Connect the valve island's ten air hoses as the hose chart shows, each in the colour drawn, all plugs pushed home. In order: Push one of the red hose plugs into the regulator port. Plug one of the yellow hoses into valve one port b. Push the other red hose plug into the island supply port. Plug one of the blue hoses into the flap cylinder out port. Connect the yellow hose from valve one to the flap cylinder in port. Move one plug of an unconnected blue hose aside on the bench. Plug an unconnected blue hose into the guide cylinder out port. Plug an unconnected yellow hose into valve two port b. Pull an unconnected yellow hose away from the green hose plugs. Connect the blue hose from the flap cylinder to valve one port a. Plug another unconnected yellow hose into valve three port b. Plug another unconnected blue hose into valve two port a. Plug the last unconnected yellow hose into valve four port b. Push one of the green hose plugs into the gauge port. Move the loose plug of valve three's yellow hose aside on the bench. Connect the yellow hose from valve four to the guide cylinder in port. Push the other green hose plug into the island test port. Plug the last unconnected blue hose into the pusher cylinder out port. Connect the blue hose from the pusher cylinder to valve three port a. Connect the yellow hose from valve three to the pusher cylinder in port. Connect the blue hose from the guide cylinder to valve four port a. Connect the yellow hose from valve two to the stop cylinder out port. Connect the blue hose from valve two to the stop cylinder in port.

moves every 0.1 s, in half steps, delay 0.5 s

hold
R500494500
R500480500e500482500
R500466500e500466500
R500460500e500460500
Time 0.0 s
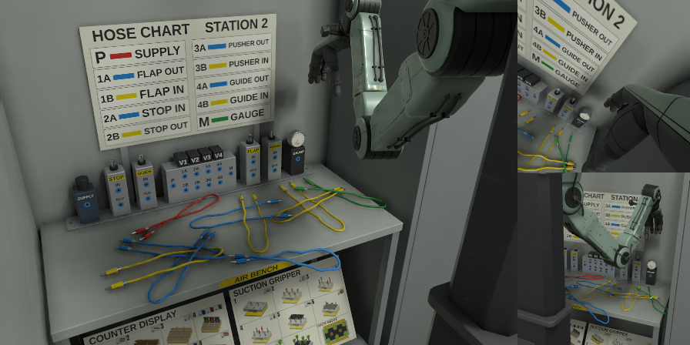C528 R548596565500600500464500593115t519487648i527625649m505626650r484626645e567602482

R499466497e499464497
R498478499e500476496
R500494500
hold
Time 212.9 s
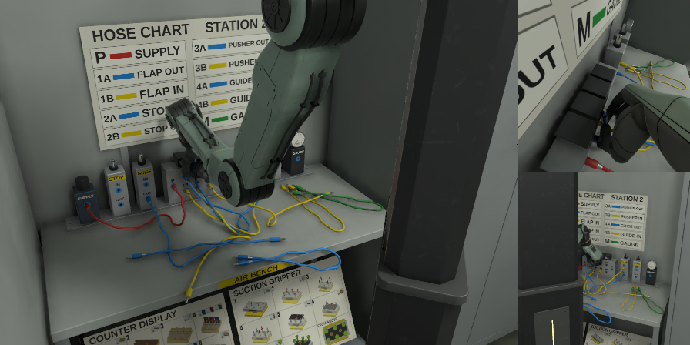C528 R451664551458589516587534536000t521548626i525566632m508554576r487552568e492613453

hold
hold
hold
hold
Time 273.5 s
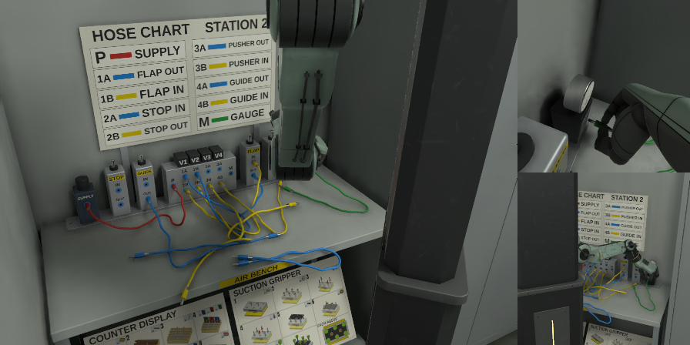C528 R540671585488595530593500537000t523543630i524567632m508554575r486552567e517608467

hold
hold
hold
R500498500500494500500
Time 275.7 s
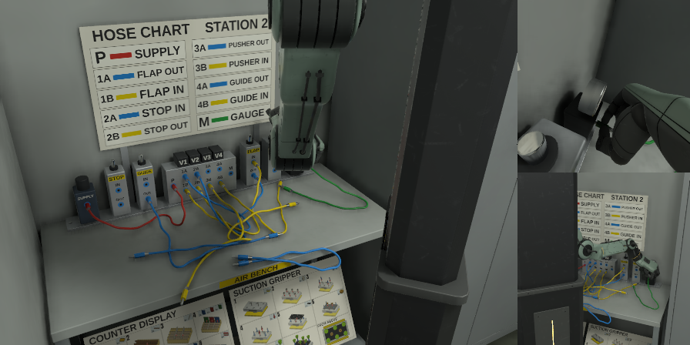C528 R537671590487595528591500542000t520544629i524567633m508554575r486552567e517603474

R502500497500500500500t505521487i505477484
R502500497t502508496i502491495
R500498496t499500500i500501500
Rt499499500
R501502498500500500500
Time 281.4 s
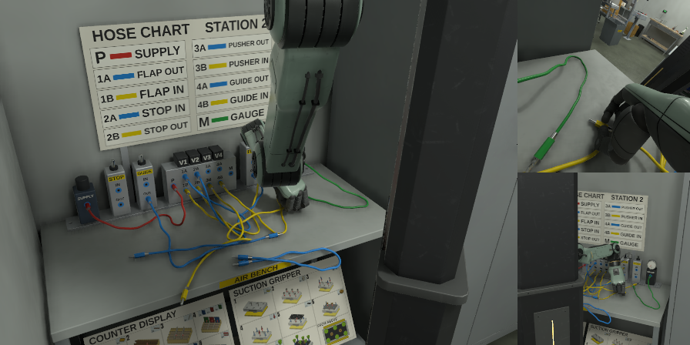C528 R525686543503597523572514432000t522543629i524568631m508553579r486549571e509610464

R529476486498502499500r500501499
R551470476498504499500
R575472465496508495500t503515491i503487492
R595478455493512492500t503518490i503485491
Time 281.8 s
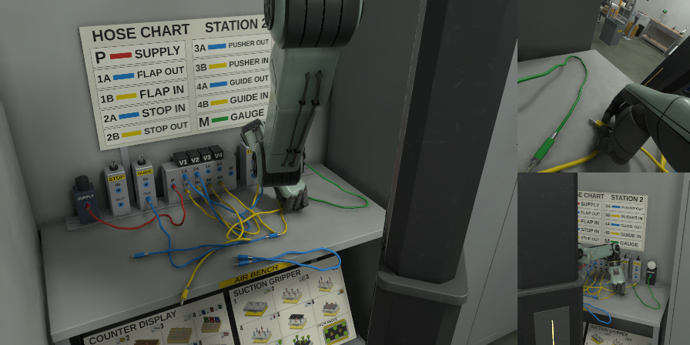C528 R525685543503597523572514432000t522543629i524568631m508554576r486550568e509610464

R604488451492518491500t503520488i504482488
R606498452492520491500t503522486i502480486
R599508455492518491500t504524485i503477484
R585516461491514492500t504526483i505475482
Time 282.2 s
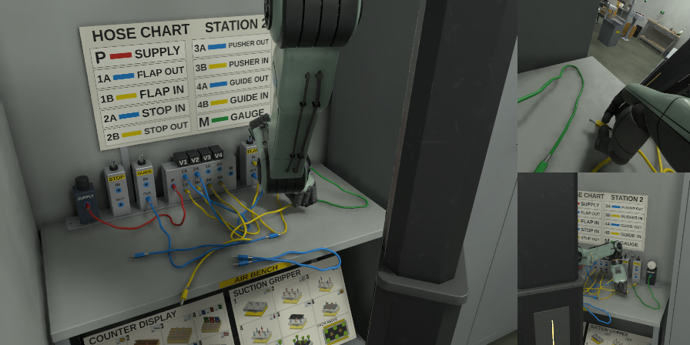C528 R536679538505598522570512430000t522543629i525568631m508554575r486551567e513613459

R560524472494508494500
R534530485498504496500i505475481
R513526494i505475481
R503516499t503519488i503480486
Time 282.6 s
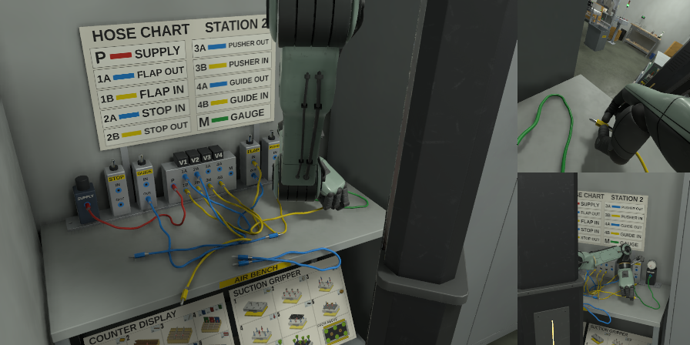C528 R559679528513598515561504421000t522544628i525568631m508554575r486551567e520614456

R500508500t501507497i501492496
Rt500499500i500500501
Ri500501500
hold
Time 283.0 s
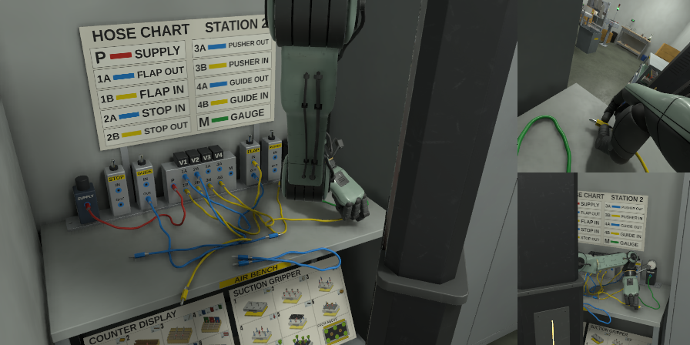C528 R568684523516598511557500418000t522545628i525569632m508554575r486551567e523614456

Rt500500499i500501499
Rt500498499i500503499
Rt500493500i499507499m500499504r500499503
Rt500489501i498511499m500499507r500498507
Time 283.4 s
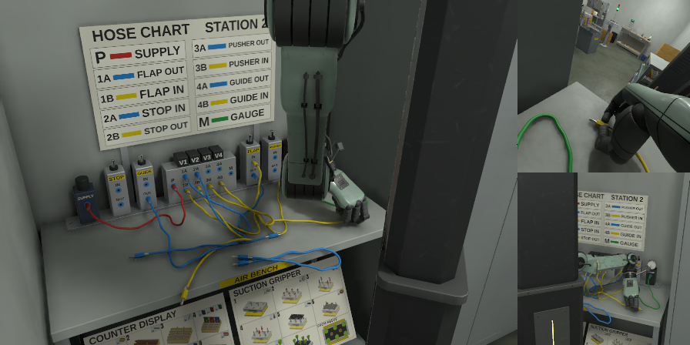C528 R568685523516598511557500418000t522542629i525569632m508554575r486551567e523614457

Rt500491501i498509499m500501508r500497508
Rt500497500i499503500m500500507r500498507
Ri500499500m500500506r500499505
R500498500i500498500m500499505
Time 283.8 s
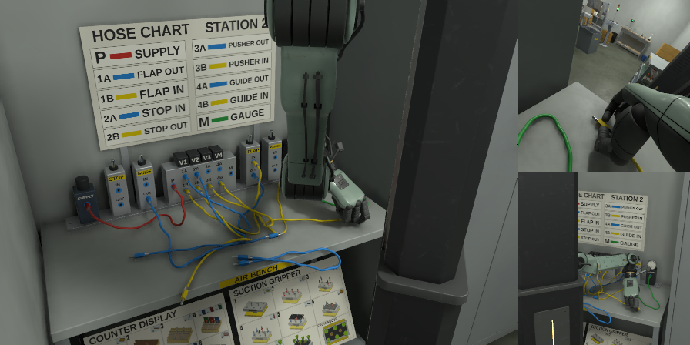C528 R568685523516598511557500418005t522539628i525574631m508553576r486551568e523614457

R500492500t500501500r500500502
R501482498
R501466498m500500501
R500454500
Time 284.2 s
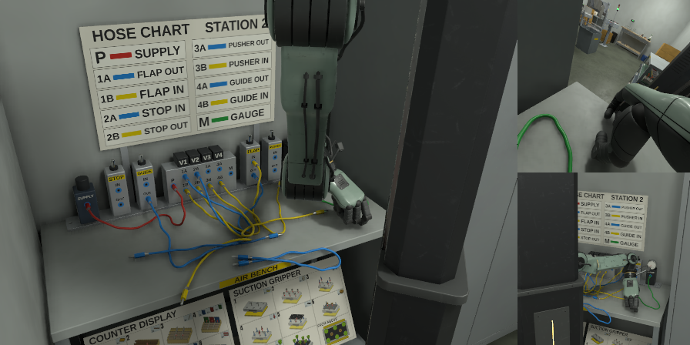C528 R568685523516598511557500418016t522532629i523581631m508553586r486548578e523614457

R500458500
R500470500
R500486500
hold
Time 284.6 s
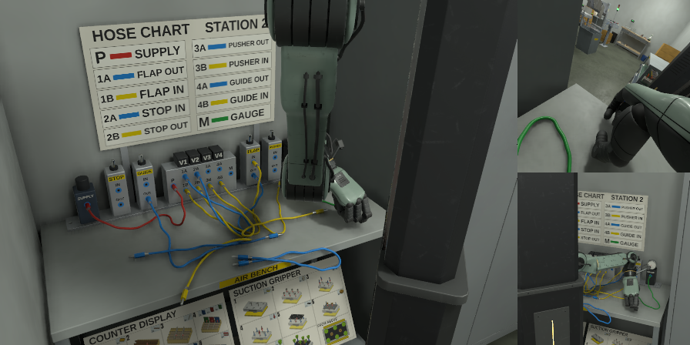C528 R568681523516598511557500418014t522533629i523580630m508552589r486548579e523614456

hold
R494482506502498497500t500503500i500497500
R485462510507494492500t500504500i500495500
R473442519514488487500t500504500i501495500
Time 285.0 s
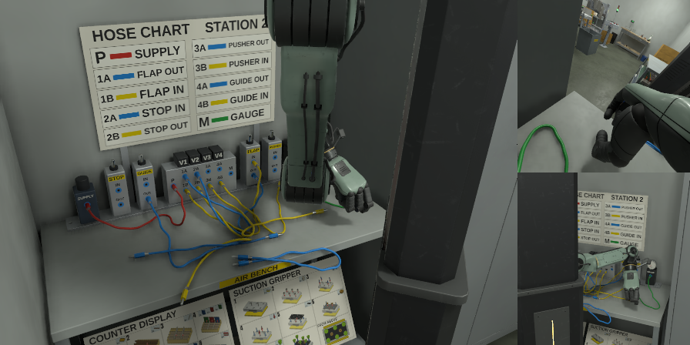C528 R568674523516598511557500418014t522533629i523580630m508552590r486548579e523615455

R461430528518484485500
R445440544519478488500t500502500i500498500
R432462558518472492500
R424482569518466497500t500497500
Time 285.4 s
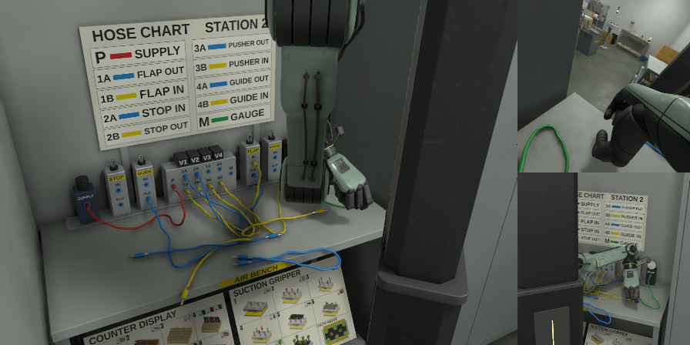C528 R567670525518597514559500419010t522535629i523577631m508552590r486548579e522615454

R417496577515462502500t500502498i501495498m500500498r500501499
R413502579514462503500t500499500i500499500m499500500r500501500
R413502579513462505500t500501500i500499500
R418506575512464507500t500501501i500502501m500500501r500500501
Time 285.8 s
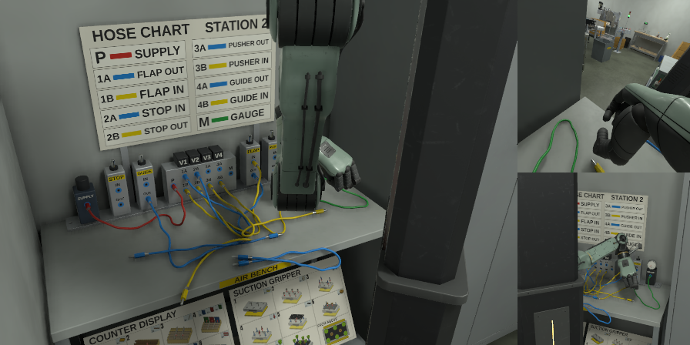C528 R555658535523592531572505431006t522538629i524574631m508552590r486548579e516617451

R423512574511466509500t500501500
R437528561504470509500
R453546547498476508500
R466562536492480509500
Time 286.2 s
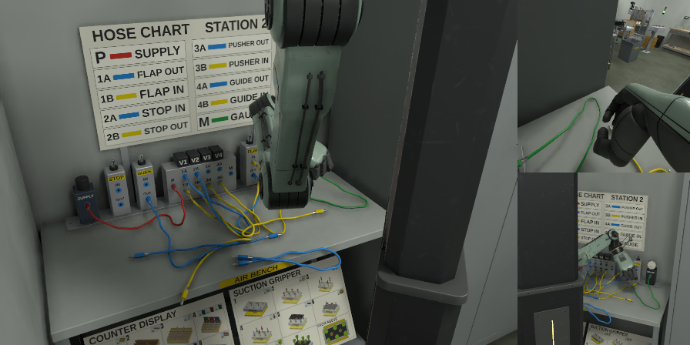C528 R536657552511589545588512454005t522538629i524572630m507552589r486549579e511616453

R476568526489486507500
R487556515490490506500
R492534509494494503500
R496516502496498502500
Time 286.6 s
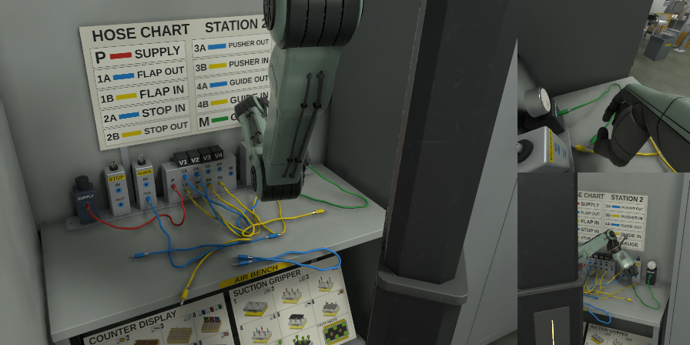C528 R522663566496588548595518475005t522539629i524573631m508552589r486549580e508613458

hold
hold
hold
R502510508
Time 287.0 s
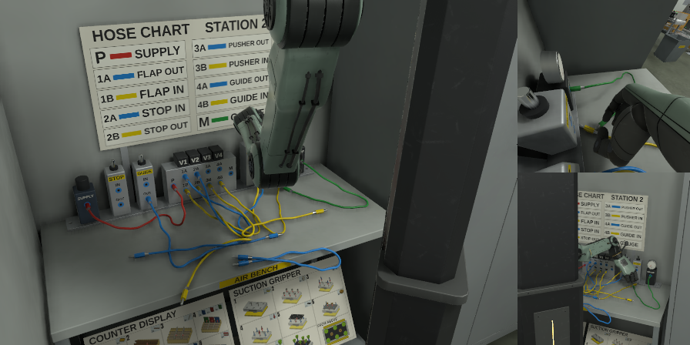C528 R517675570489591541596520481005t522539629i524573631m508552589r486549580e507609464

R503522518
R506532526503500499500
R505536528
R503532518503502499500
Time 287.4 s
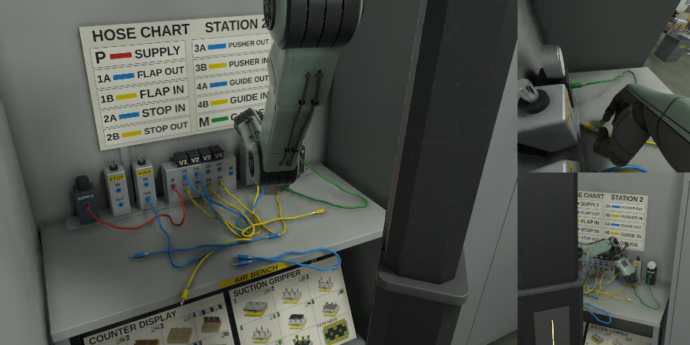C528 R517676570488591540596521481005t522539629i524573631m508552589r486549580e507609465

R501526510
R501518503
R501514498
R499514497
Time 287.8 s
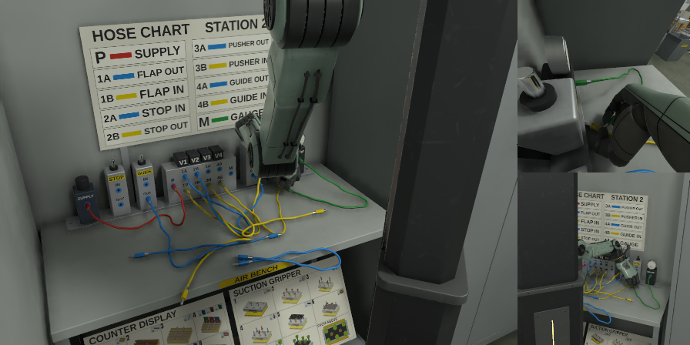C528 R518682575489590541596521481005t522539629i524573631m508552589r486549580e507605471

Rt500503500i500497500
R498514496t500505500i500495500
Ri500495500
Rt500499500i501495500
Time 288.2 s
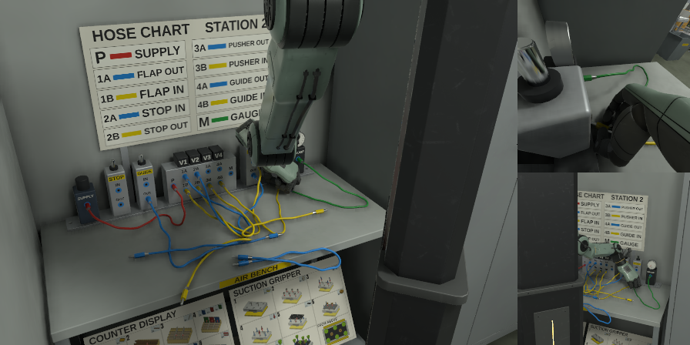C528 R519685577490590542596520481004t522539629i524573631m508552589r486549580e506602475

Ri501495500
Rt500505497i501495497r500500499
Rt502517491i502488491m500500497r500500497
Rt503526485i504480485m500500496r500500496
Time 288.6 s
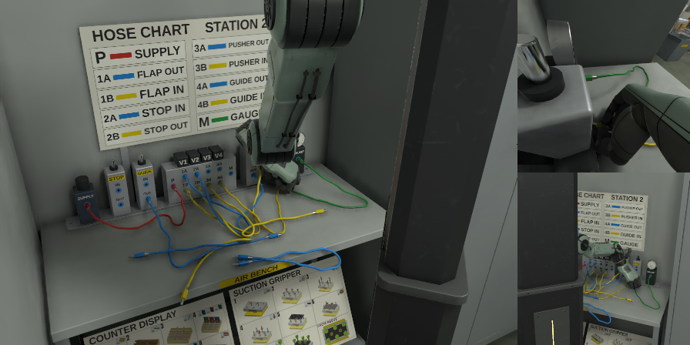C528 R519686577490590542596519481000t522541629i524570631m508552589r486549580e506601475

Rt505529482i506477483
Rt506530481i506476484m501500496r500500497
Rt506531479i504479488m500500496r500500497
Rt505527482m500500496r500500497
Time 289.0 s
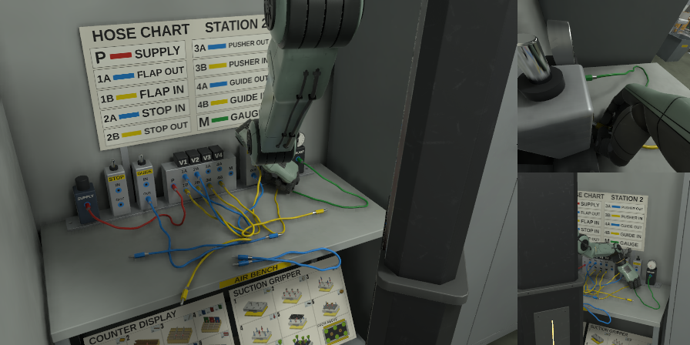C528 R519686577490590542596519481000t522540629i525567631m508552588r486549579e506601475

Rt505528482i503484492m500500496r500501497
Rm500500496r500501497
Rt505529481i503483491m500500496r500501497
R499510497t504526483i503486492m500500499r500500499
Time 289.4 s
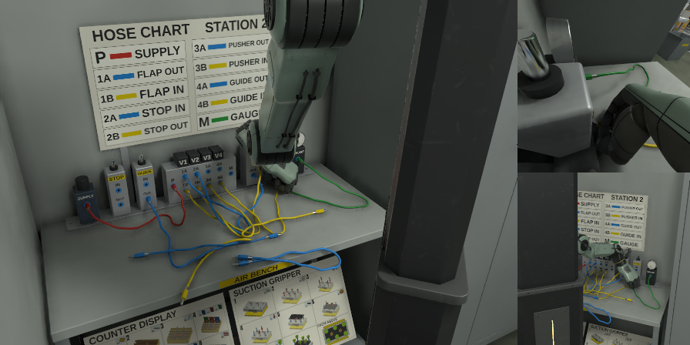C528 R518686577490590542596520481000t522544629i527559624m508552584r486549575e506602475

R499508497t502513491i500499499m500499503r500499503
R502506497497492501500t501498498i498513504m500500509r500498508
R502502497496480502500t500491500i497518505m500500507r500498508
R505498496497470501500t500490502i497519506r500500506
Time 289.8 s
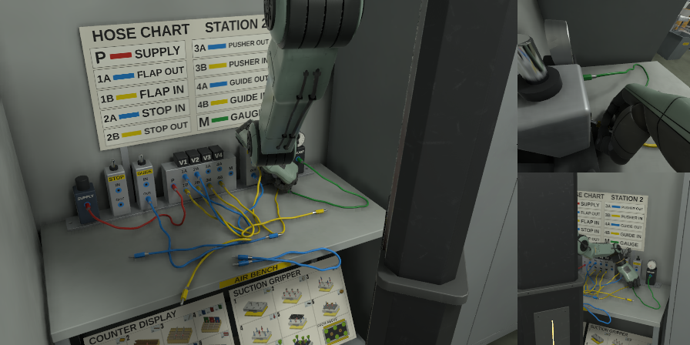C528 R518686577489590543596521481000t522544630i527558625m508552578r486550570e506602475

R505500496497462498500t500493501i497516505m500500503
R503500499497458494500i499503501m500501504
R501504498499462490500t500500499i500498500
R499510497500474491500
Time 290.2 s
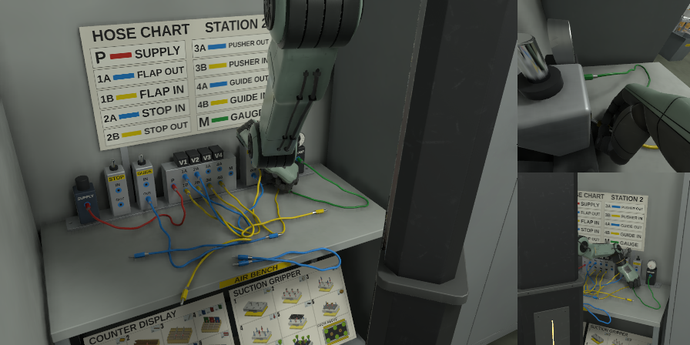C528 R518685577486590540597521487000t522542628i525567627m508552585r486548577e507604472

R499514497500488496500m500500501
R499514497i500499500
R499514497500500500500
hold
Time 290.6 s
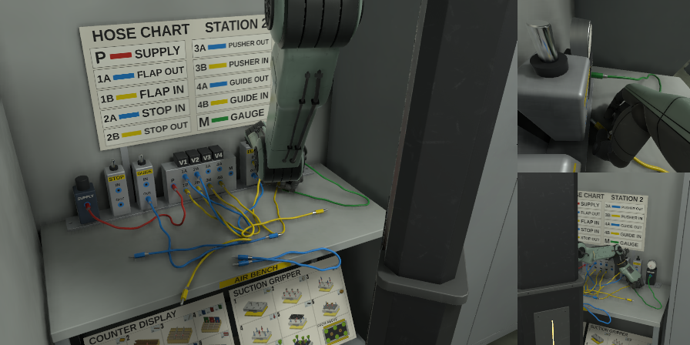C528 R519686576479592533597517515012t522535629i523579631m508553589r486548580e510609466

hold
hold
R497514498t500503500i500497501
R496516500501502503500t500504500i500496501
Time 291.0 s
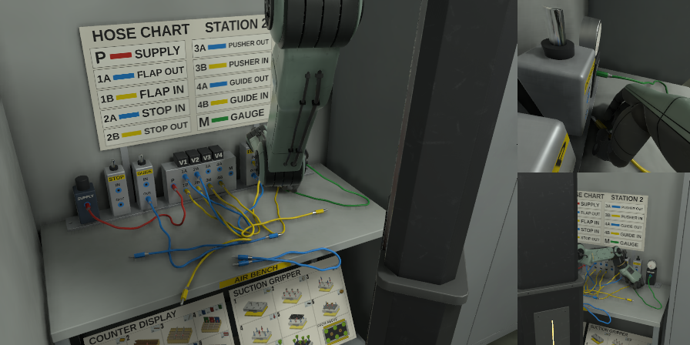C528 R519687576480593532597514521010t522535629i523577630m508553589r486548579e510609465

Rt500504500i500496501
Rt500498500i501496501
Ri501495500
Ri501495500
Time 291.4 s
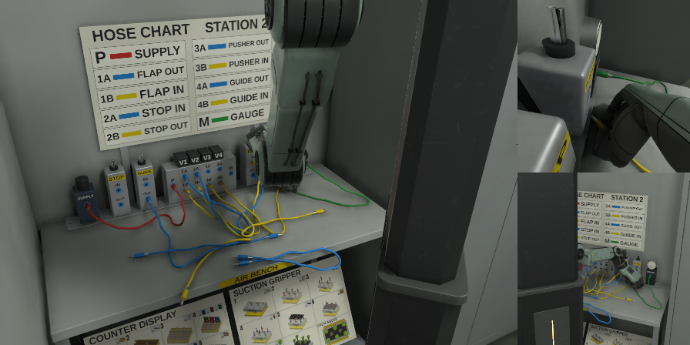C528 R519687576480593532597513521009t522536629i524576630m508552589r486548579e510609465

Ri500495500
Ri499500500
Rt501512495i502490494m500500499r500500498
Rt502523490i504482488m500500496r500500496
